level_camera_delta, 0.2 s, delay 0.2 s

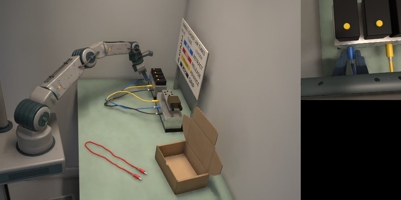R 80 994 1703, 46 88 8, 19 -1 -98, 17. Base. Camera 1913, 6 56 83, 99 -10 0

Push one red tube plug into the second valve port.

R498493498500500501512 B500500501
